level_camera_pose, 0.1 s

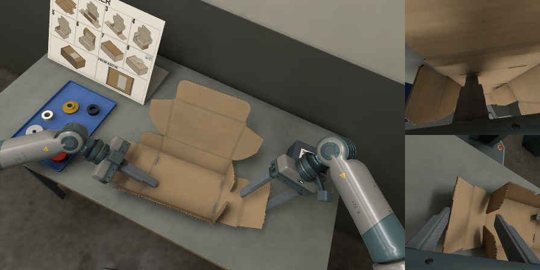R 257 714 211, -47 86 -20, -87 -42 24, 84. L -46 787 271, 82 50 -27, 31 0 95, 0. Camera 806, 12 86 49, 99 -14 0
R564678303453586480413458524084 L489697318582550473531500595000

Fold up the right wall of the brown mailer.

R563676303453587485413457524084 L488701317580554473531501595000
